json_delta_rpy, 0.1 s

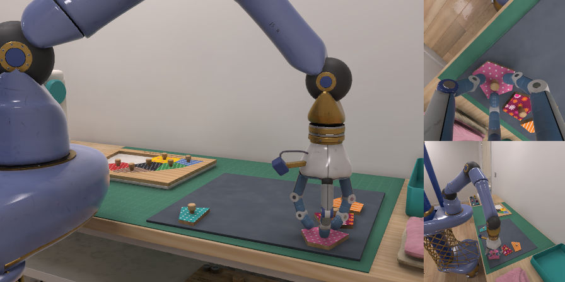R 298 -445 35, 0 0 -100, 94 33 0, 34, tips 0 -25 146, 22 12 147, -21 12 147. Base. Camera -479 -627 346, 87 45 -20, 46 -89 -1

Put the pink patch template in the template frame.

{"arm": {"position": {"x": -0.1, "y": 0.3, "z": -0.3}}}
